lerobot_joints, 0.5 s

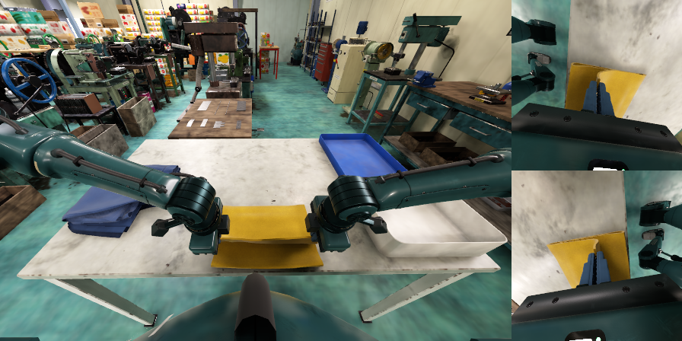R joints 102 47 -115 136 70 -73 2, 348 -158 84, 22 0 -98, -98 0 -22, 3. L joints 103 33 -115 132 73 -71 12, 343 102 85, 22 0 -98, 98 1 22, 4. Torso joints 367. Base. Head 0 40. Camera 114 0 505, 77 0 -64, 0 -100 0
{"right_j1.pos": 101.6, "right_j2.pos": 47.0, "right_j3.pos": -115.3, "right_j4.pos": 135.6, "right_j5.pos": 70.0, "right_j6.pos": -72.6, "right_j7.pos": 1.8, "right_grip.pos": 3, "left_j1.pos": 103.3, "left_j2.pos": 33.1, "left_j3.pos": -115.4, "left_j4.pos": 132.4, "left_j5.pos": 72.9, "left_j6.pos": -71.3, "left_j7.pos": 12.4, "left_grip.pos": 3, "t1.pos": 366.9, "forward.pos": 0.0, "left.pos": 0.0, "turn_left.pos": 0.0, "pan.pos": -0.1, "tilt.pos": 39.9}

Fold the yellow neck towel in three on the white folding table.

{"right_j1.pos": 96.8, "right_j2.pos": 46.2, "right_j3.pos": -119.5, "right_j4.pos": 140.4, "right_j5.pos": 56.9, "right_j6.pos": -73.2, "right_j7.pos": 10.7, "right_grip.pos": 5, "left_j1.pos": 98.5, "left_j2.pos": 30.6, "left_j3.pos": -119.2, "left_j4.pos": 136.8, "left_j5.pos": 60.4, "left_j6.pos": -73.2, "left_j7.pos": 22.7, "left_grip.pos": 5, "t1.pos": 365.9, "forward.pos": 0.1, "left.pos": 0.0, "turn_left.pos": 0.0, "pan.pos": 0.1, "tilt.pos": 39.9}
